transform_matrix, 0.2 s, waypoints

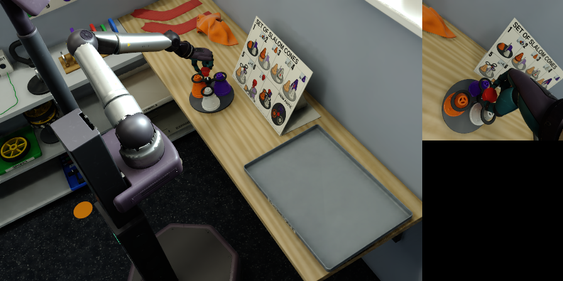R 515 306 164, 0 0 -100, 98 -22 0, 20, tips 16 23 124, 15 70 125, 6 45 63, -10 42 56, -22 41 51. Base. Camera -191 -992 1434, 29 58 -76, 79 -60 -16
matrix: 0.215 0.977 -0.003 0.515 0.976 -0.215 -0.005 0.306 -0.005 -0.002 -1.000 0.164; gripper: 0.020; thumb: 0.016 0.023 0.124; index: 0.015 0.070 0.125; middle: 0.006 0.045 0.063; ring: -0.010 0.042 0.056; little: -0.022 0.041 0.051
base: 0.000 0.000 0.000

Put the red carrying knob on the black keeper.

matrix: 0.216 0.976 -0.003 0.516 0.976 -0.216 -0.005 0.305 -0.006 -0.002 -1.000 0.160; gripper: 0.005; thumb: 0.016 0.032 0.122; index: 0.016 0.061 0.123; ring: -0.011 0.043 0.056; little: -0.021 0.041 0.052
